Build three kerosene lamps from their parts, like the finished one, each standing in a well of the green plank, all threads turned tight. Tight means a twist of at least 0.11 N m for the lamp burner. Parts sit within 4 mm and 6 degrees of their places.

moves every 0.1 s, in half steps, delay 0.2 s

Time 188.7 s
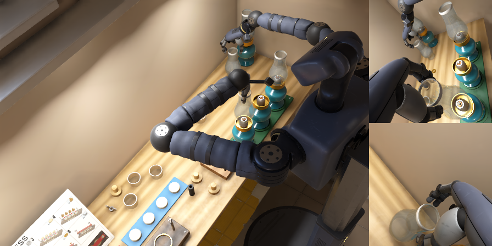C553 R521830603501600499405501531060t514509624i524584625m506584625r490540566l478539560e602764546 L524786493501600500485501401042t515482624i524425626m506426625r490458556l478458551e456745420

L500518500
L500518500
L500518500
L500512498
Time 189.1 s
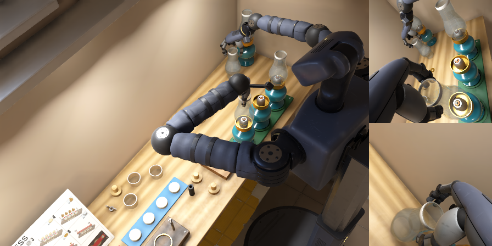C553 R521832602500600500405500531060t514509624i524584625m506584625r490540566l478539560e601766545 L525791493501600501485501401042t515482624i524425626m506426625r490458556l478458551e456749420

hold
hold
hold
L500500500
Rt501504500i500496500m500496500 Lt501487498i499507499m500507498r500499500
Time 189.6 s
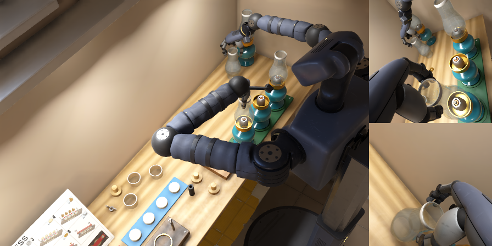C553 R521832602500600500405500531060t514509624i524584625m506584625r490540566l478539560e601766545 L525793493501600501485501401042t515482624i524425626m506426625r490458556l478458551e456750419

Rt501512500i500488500m500488500 Lt500496500i500502500m500502500r500499500
Rt500512500i500488500m500488500 Lt500501500i500499500m500499500r500501500
Rt500511500i500488500m500488500 L500500500500498500500t500502500i500498500m500498500r500501500
Rt500501500i499499500m500499500 L500498500t500503500i500496500m500497500
R500500500t501509498i499497499m500497498r500500498l501500499 L500486500t500504500i500496500m500496500
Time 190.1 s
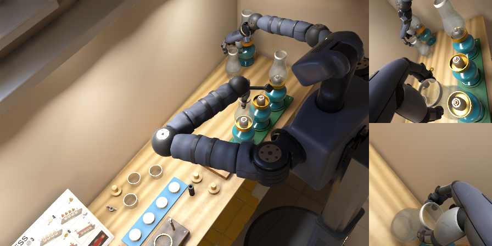C553 R521832602500600500405500531043t515517625i524575626m506575626r490540566l478539560e601766545 L525793493501600501486501401045t515484625i524423626m506425626r490458556l478458551e456750419

Rt501517497i499495499m500495498r500500497l501500497 L500472500500502500500t500511500i500489500m500488500r500500503l500501504
Rt501518496i499492498m500493497 L502456500t500517500i500483500m500481500r500501503l500501503
R500498500t501518497i499490498m500490498r500500497l501500497 L502440500t501520500i500480500m500476500r500501507l501502506e499458504
R500488500i499489498r500500497l501500497e498498500 L500424500t500518498i500485499m500482499l500501503e501446504
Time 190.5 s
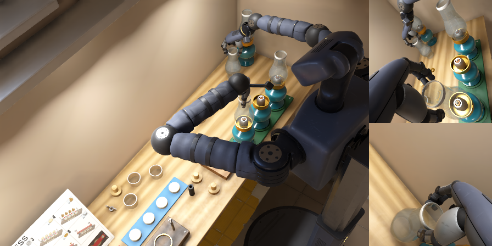C553 R521832603500600500405500531042t515518624i524575626m506576625r490540564l479539558e601766545 L525789493501600500485500401061t515491625i524415626m506416626r490458558l478459553e456749420

R500474498e510480508 L500412500i500492498m500490499r500500503l500500503
R501458496500494500500i499490498r500500497l500500498 L502408500i500496499r500500502l500500502
R503438495500488500500t501519496l500500498 L502408500r500500502
R503422487500484502500i499492498r500501497 L502418500r500500502
